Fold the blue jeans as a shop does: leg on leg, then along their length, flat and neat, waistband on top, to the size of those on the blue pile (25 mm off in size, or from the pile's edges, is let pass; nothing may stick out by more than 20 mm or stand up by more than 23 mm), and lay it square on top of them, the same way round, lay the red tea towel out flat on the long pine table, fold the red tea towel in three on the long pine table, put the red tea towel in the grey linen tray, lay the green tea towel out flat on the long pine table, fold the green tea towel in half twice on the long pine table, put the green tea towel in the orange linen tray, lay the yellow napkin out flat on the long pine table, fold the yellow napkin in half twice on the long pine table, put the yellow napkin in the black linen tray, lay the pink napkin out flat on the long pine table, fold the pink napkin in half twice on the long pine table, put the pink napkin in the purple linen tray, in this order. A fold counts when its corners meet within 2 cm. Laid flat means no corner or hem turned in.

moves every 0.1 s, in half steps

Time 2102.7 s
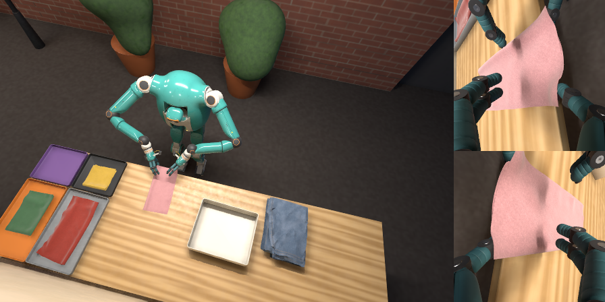C561 R402912436537569438500433426076t500453645i512546647m488546647e322861518 L428907433439569461532567567076t500547645i512454646m488454646e537865472

hold
L500502502t500503500i500497500m500497500
L499506504
L500514508
L503520512
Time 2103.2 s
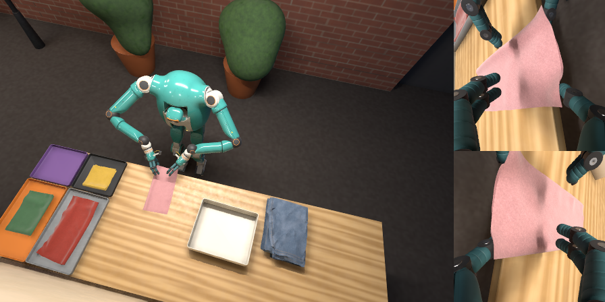C561 R402912436537569438500433426076t500453645i512546647m488546647e322861518 L429909434439569461533567567081t500550645i512451646m488451646e537866472

L503524514
L503526514
L502530510
L501530506
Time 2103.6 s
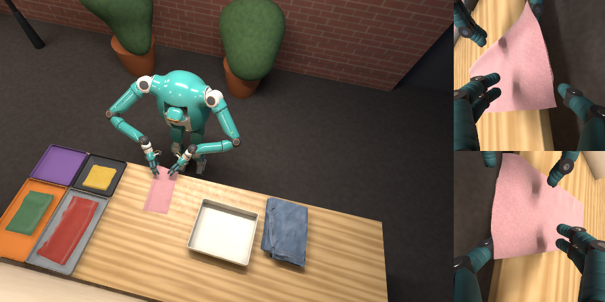C561 R402912436537569438500433426076t500453645i512546647m488546647e322861518 L429915436439569461532567567082t500550645i512451646m488451646e538870475

L500528502
L499524496
L499516494
L499510494
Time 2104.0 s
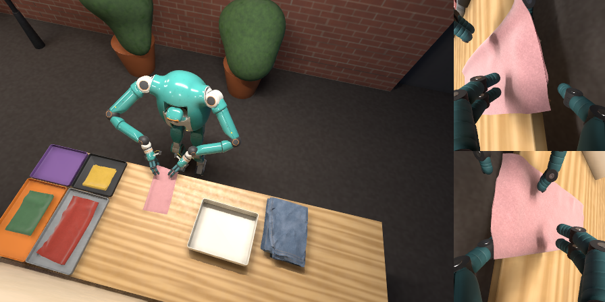C561 R402912436537569438500433426076t500453645i512546647m488546647e322861518 L429920436439569461533567567082t500550645i512451646m488451646e537872477

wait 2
L500500500
hold
L500502498
L498504492
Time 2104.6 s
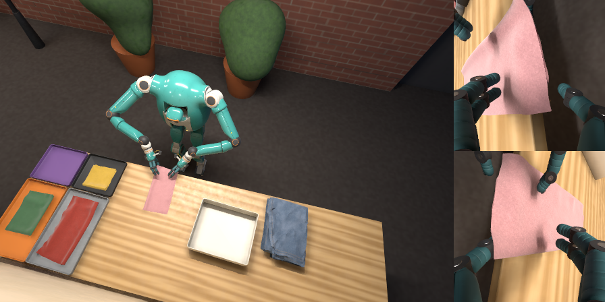C561 R402912436537569438500433426076t500453645i512546647m488546647e322861518 L429920435439569461532567567082t500550645i512451646m488451646e537872476

L499508486
L500508482
L498504482
L495500481
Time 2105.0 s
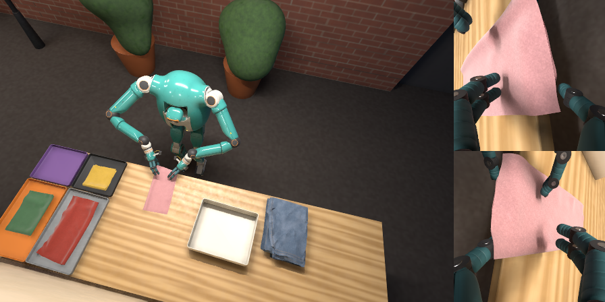C561 R402912436536569438500433426076t500453645i512546647m488546647e322861518 L428921431439569461532567567082t500550645i512451646m488451646e536871475

L495500481
L495498481
L493496481
L494494485
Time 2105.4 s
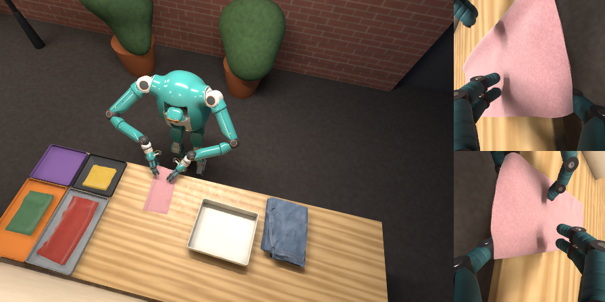C561 R402912436536569438500433426076t500453645i512546647m488546647e322861518 L427921427439569461532567567082t500550645i512451646m488451646e534870473

L497492488
L499488494
L499486496
L500486502t500496500
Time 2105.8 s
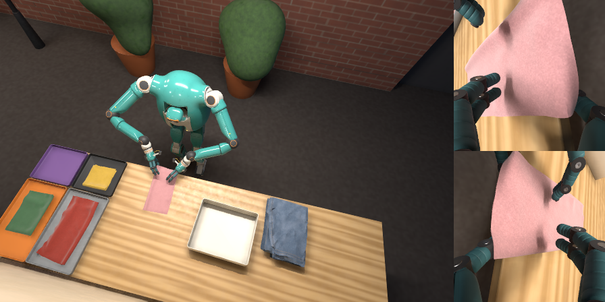C561 R402912436537569438500433426076t500453645i512546647m488546647e322861518 L427919426439569461532567567087t500555645i512451646m488451646e533869471

L502488508
L505488511t500493500
L505488513t500492501
L503486514t500492501
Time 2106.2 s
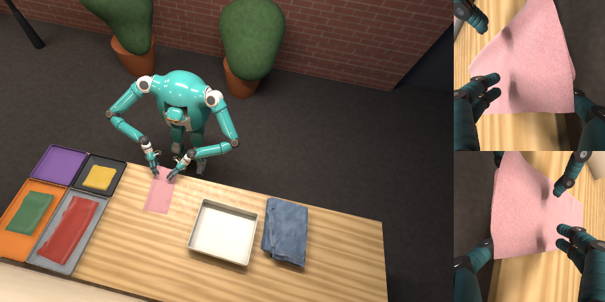C561 R402912436536569438500433426076t500453645i512546647m488546647e322861518 L428917429439569461532567567082t500550645i512451646m488451646e535868472

L501486514t500494501
L501486512t500498500
L502484510t500502500
L503484505t500503499
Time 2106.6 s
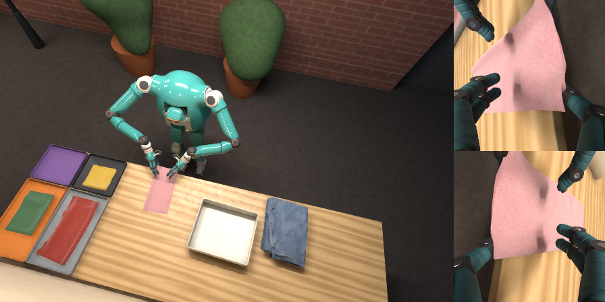C561 R402912436537569438500433426076t500453645i512546647m488546647e322861518 L428913431439569461532567567079t500548646i512451646m488451646e536867472

L503484503t500503500
L501484504
L499484502t500501500
L498490500
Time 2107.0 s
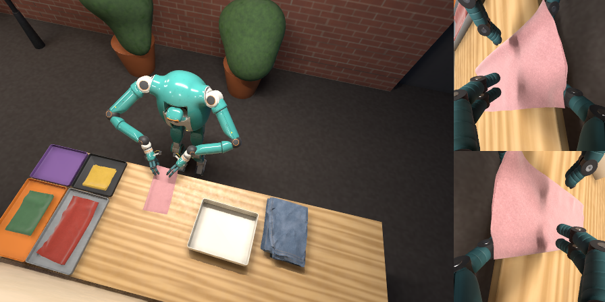C561 R402912436537569438500433426076t500453645i512546647m488546647e322861518 L428910432439569461532567567082t500550646i512451646m488451646e537866472

L500494498
hold
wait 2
L500500498
L501502496
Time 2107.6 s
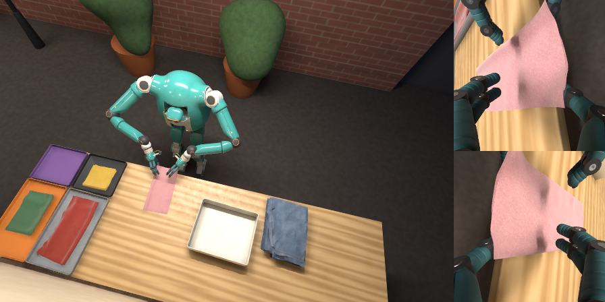C561 R402912436537569438500433426076t500453645i512546647m488546647e322861518 L428909431439569461532567567082t500550645i512451646m488451646e537865471

L502502493
L504502493
L504500493
L507498494
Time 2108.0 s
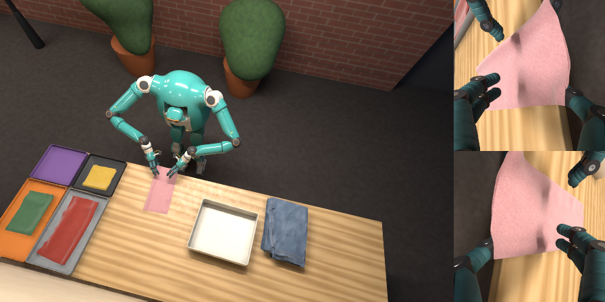C561 R402912436537569438500433426076t500453645i512546647m488546647e322861518 L429910430439569461533567567082t500550645i512451646m488451646e537865471

L508496498
L506496501
hold
hold
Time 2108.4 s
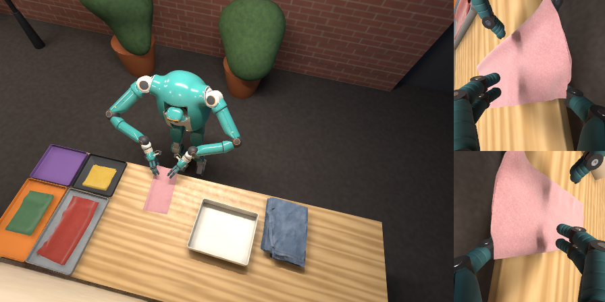C561 R402912436537569438500433426076t500453645i512546647m488546647e322861518 L430909430439569461532567567082t500550645i512451646m488451646e538864471

hold
L500496502
L503494503
L505494505
L506496507
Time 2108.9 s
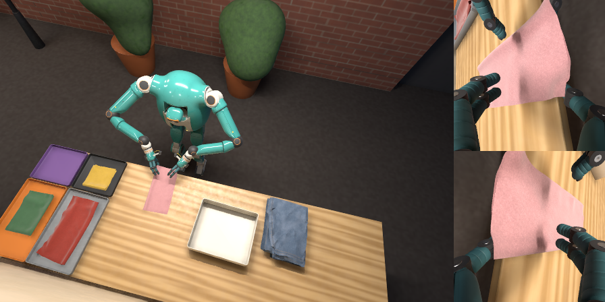C561 R402912436537569438500433426076t500453645i512546647m488546647e322861518 L431908430439569461533567567082t500550645i512451646m488451646e539863471

L506500507
L506502507
L506504509
L504504507
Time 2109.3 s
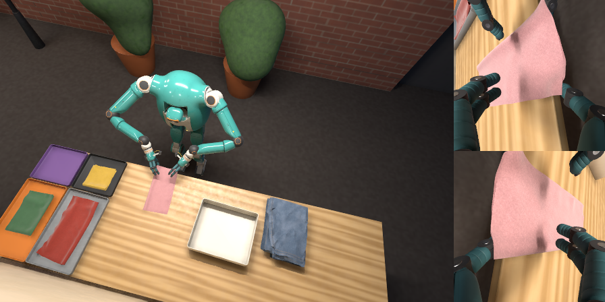C561 R402912436537569438500433426076t500453645i512546647m488546647e322861518 L432908432439569461532567567082t500550645i512451646m488451646e540864472

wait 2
L500500500
hold
Lt500496500i500505500m500505500
L503502505t500488500i500513500m500512500
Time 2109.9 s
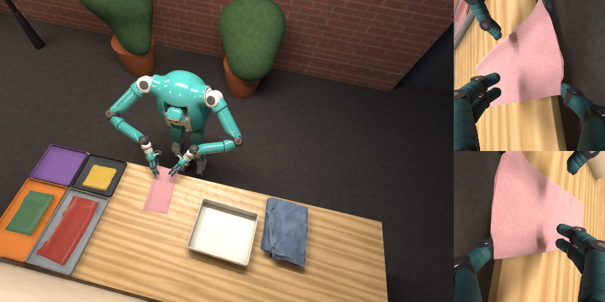C561 R402912436537569438500433426076t500453645i512546647m488546647e322861518 L432909433439569461532567567081t500549645i512452646m488452646e541864473

L508506508m500512500
L513510513i500512500m500512500
L517516519t500491500i500505500m500505500
L520522524t500496500i500505500m500505500
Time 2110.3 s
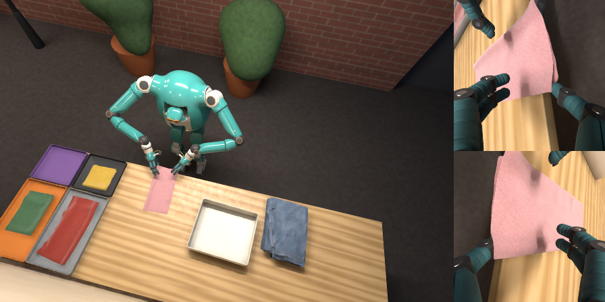C561 R402912436537569438500433426076t500453645i512546647m488546647e322861518 L435911435439569461532567567055t500537646i512466646m488465647e543865475

L526528523t500495500m500504500
L528530522i500503500
L527530520t500491498i500507499m500507499
L528532516t500497500i500502500m500502500
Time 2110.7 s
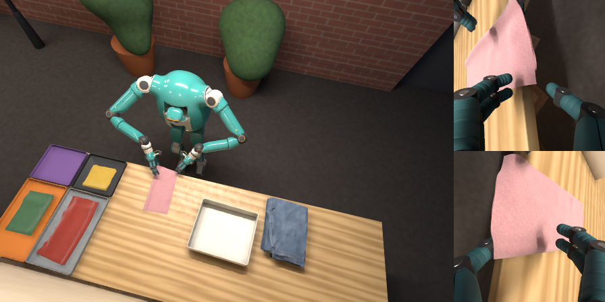C561 R402912436537569438500433426076t500453645i512546647m488546647e322861518 L440917440439569461532567567045t500532645i512469646m488469646e548866481

L528534514t500501500i500499500m500499500
L528536512
L526534512i500498500m500498500
L523530509
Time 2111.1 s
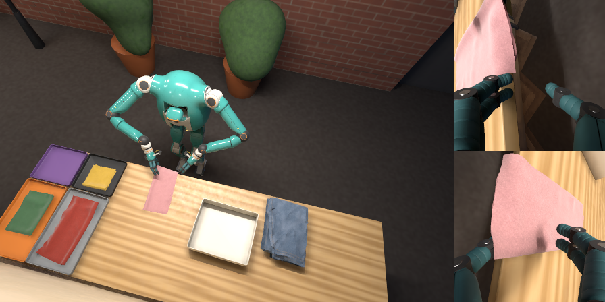C561 R402912436537569438500433426076t500453645i512546647m488546647e322861518 L446924443439569461532567567046t500532645i512469646m488469646e552868487

L519526504e510512524
L515520501e506516523
L509512502e502514518
L504506501
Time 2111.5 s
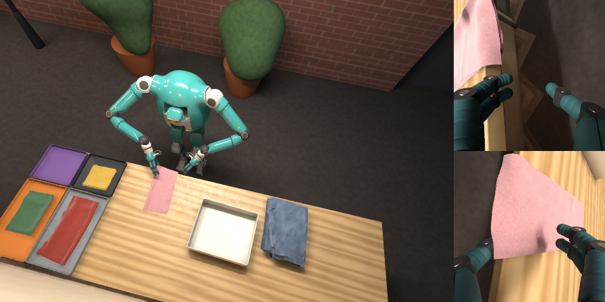C561 R402912436537569438500433426076t500453645i512546647m488546647e322862518 L450929444439569461533567567047t500532645i512469646m488469646e554870491

hold
hold
hold
R504500499
R508500500
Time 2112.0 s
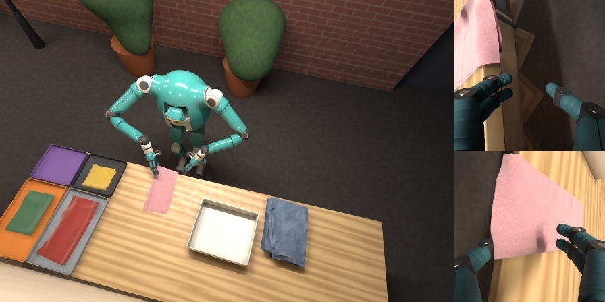C561 R402912436537569438500433426076t500453645i512546647m488546647e322862518 L450929444439569461533567567047t500532645i512469646m488469646e554870491

R514500499
R518500498
R521500495
R525500494
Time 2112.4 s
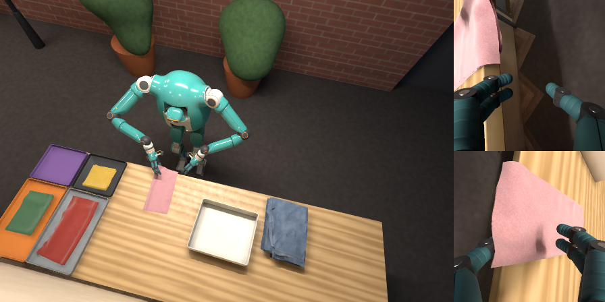C561 R406912436537569438500433426076t500453645i512546647m488546647e324863516 L450929444439569461532567567047t500532645i512469646m488469646e554870491

R526500496
R526500496
R528500495
R530500495
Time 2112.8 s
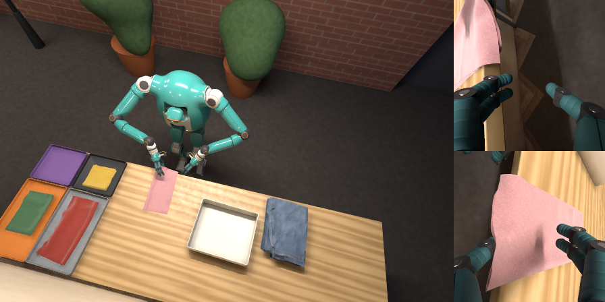C561 R412912435537569438500433426076t500453645i512546647m488546647e328866513 L450929444439569461532567567047t500532645i512469646m488469646e554870491

R527502493
R527502493
R527502493
R527502493
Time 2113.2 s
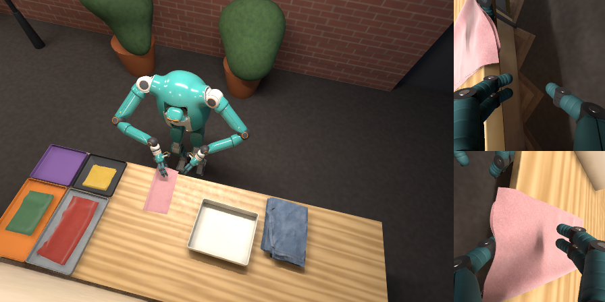C561 R417913433537569438500433426076t500453645i512546647m488546647e333868509 L450929444439569461532567567047t500532645i512469646m488469646e554870491

R527500492
R525498492
R525500494
R525502494
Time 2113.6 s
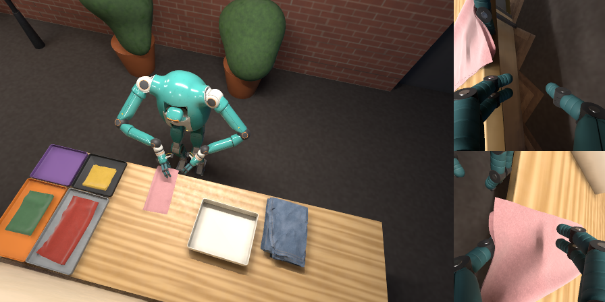C561 R423913432536569438500433426076t500453645i512546647m488546647e338869506 L450929444439569461532567567047t500532645i512469646m488469646e554870491

R526500496
R522498497
R516498496
R509498496
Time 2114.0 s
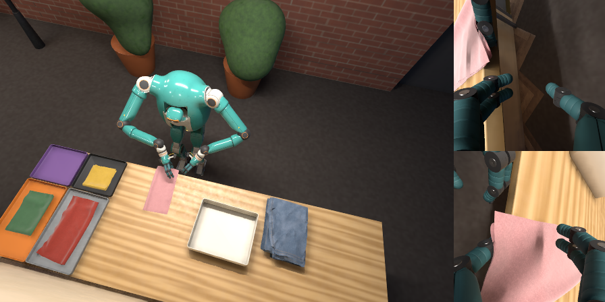C561 R428912431536569438500433426076t500453645i512546647m488546647e341870504 L450929444439569461532567567047t500532645i512469646m488469646e554870491

hold
R502500500
hold
hold
R504504499
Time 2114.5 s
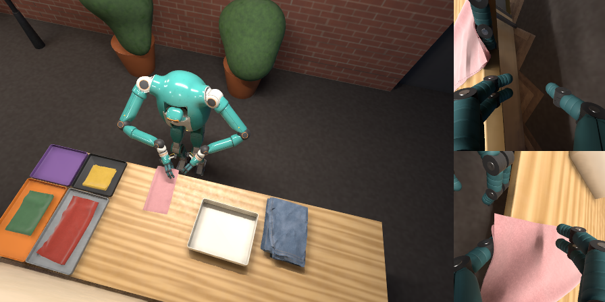C561 R428912430537569438500433426076t500453645i512546647m488546647e342870504 L450929444439569461532567567047t500532645i512469646m488469646e554870491

R508506498
R510508500
R512506499
R513502501
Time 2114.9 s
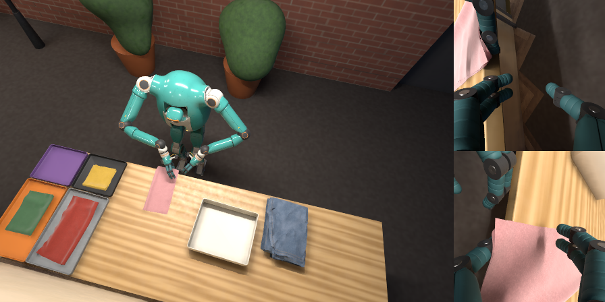C561 R431914430537569438500433426076t500453645i512546647m488546647e344871503 L450929444439569461532567567047t500532645i512469646m488469646e554870491

R513498501
R511494504
R511492504
R509490504
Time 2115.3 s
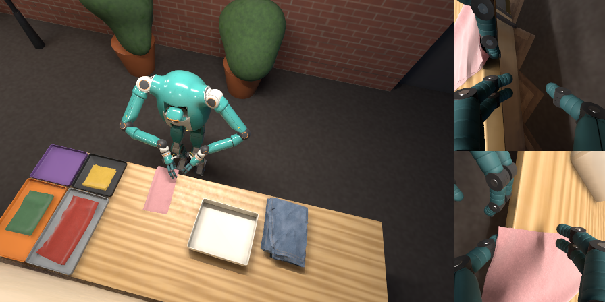C561 R433913431537569438500433426076t500453645i512546647m488546647e346871502 L450929444439569461532567567047t500532645i512469646m488469646e554870491

R507490504
R503490503
R502490500
hold
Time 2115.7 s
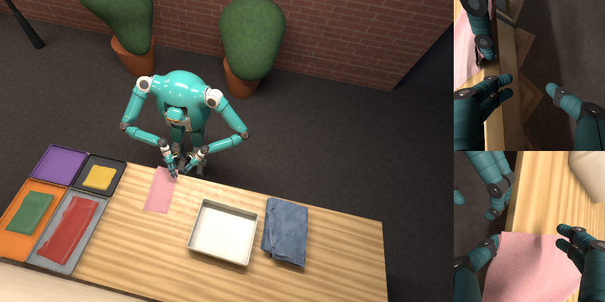C561 R434911431536569438500433426076t500453645i512546647m488546647e346871502 L450929444439569461532567567047t500532645i512469646m488469646e554870491

R500498500
hold
hold
R499504504t500503500i500497500m500496500
R498506507t500511500i500489500m500488500
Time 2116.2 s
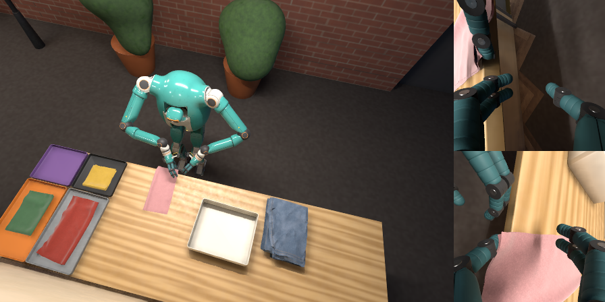C561 R434911432537569438500433426075t500453645i512546647m488546647e346871502 L450929444439569461532567567047t500532645i512469646m488469646e554870491

R498508509t500511500
R498508509t500512500i500488500m500488500
R500510510t500512500i500488500m500488500
R500508510t500512500i500487500m500488500
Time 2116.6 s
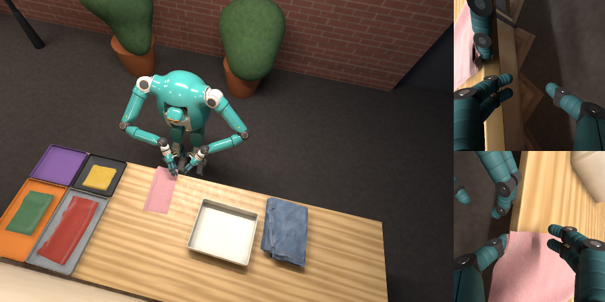C561 R434912434537569438500433426047t500467645i512532647m488531647e345872503 L450929444439569461532567567047t500532645i512469646m488469646e554870491

R500508508t500502500i500498500m500499500
R499506506t500508498i500493498m500494498
Rt500504500i500495500m500496500
R500500502t500507499i500494499m500494499
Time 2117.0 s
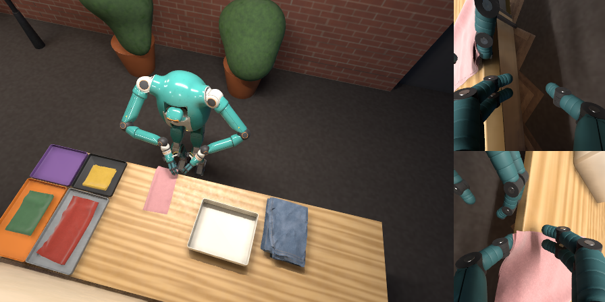C561 R434914435537569438500433426031t500476645i512524646m488524646e345873504 L450929444439569461532567567047t500532645i512469646m488469646e554870491

Rt500514495i500488497m500488497
Rt500502500i500498500m500499500
Rt500507498i500493498m500494499
Rt500493503i500504502m500504502
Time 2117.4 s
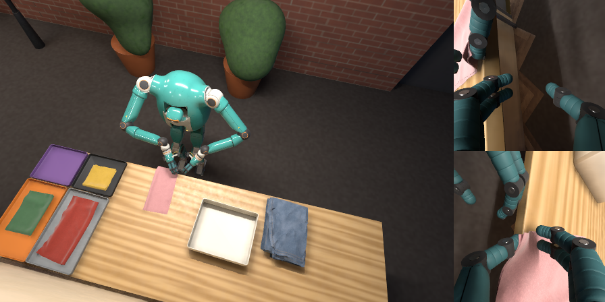C561 R434914435537569438500433426017t500483643i512517645m488518645e345873504 L450929444439569461532567567047t500532645i512469646m488469646e554870491

Ri500504501
Rt500491502i500508501m500507501 Lt500505500i500495500m500495500
R495500505t500486501i500514501m500514501 L504494501t500510500i500490500m500490500
R488500511t500480500i500520500m500520500 L511486502
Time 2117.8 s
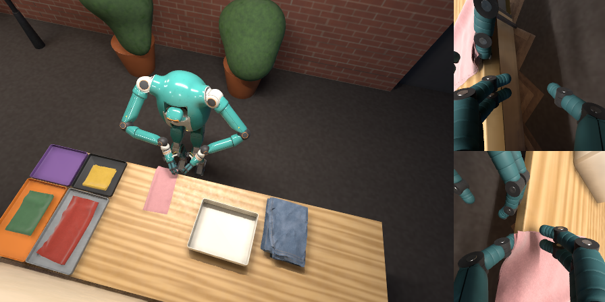C561 R433913436537569438500433426032t500475645i512524646m488524647e345873504 L450929444439569461532567567055t500536645i512465646m488465646e554870491

R478498520t500483500i500517500m500517500e478504522 L511474504
R469496524 L509462504
R459484526 L504448501
R454472523 L501440498
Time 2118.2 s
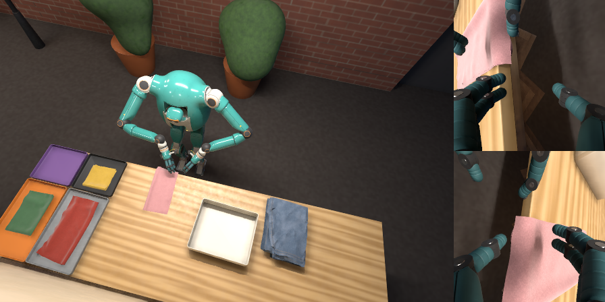C561 R427912440537569438500433426065t500458645i512540646m488540647e338872509 L452921444439569461532567567066t500542645i512459646m488459646e557865491

R453468517502500500500 L496438493
R453470509504500499500 L487440489504500499500
R454472499506500499500 L474442477505500497500
R455474492506502499500 L465448465505498497500
